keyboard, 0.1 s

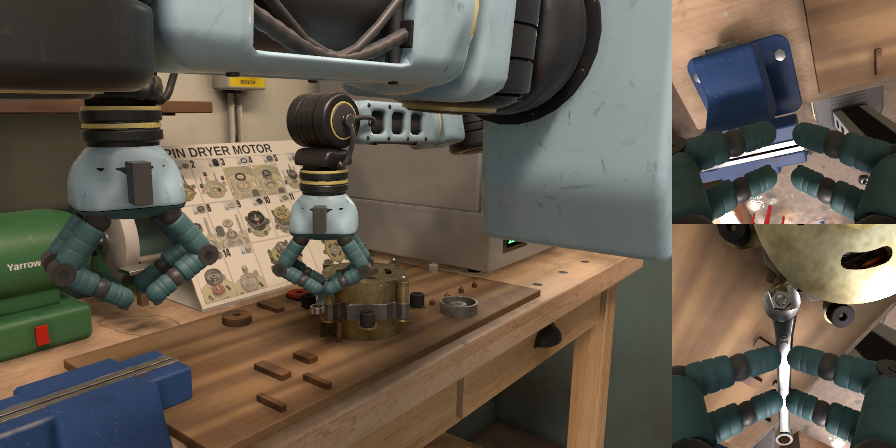R -15 227 731, 0 100 0, 99 0 -10, 3, tips 19 -9 109, 19 10 109, -19 9 109, -19 -9 109. L -165 155 469, 0 100 0, 84 0 54, 10, tips 19 13 109, 19 -13 109, -19 -13 109, -19 13 109. Base. Camera 318, 0 18 98, 100 0 0

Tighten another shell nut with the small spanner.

R> a1 e1 x3 L> x1
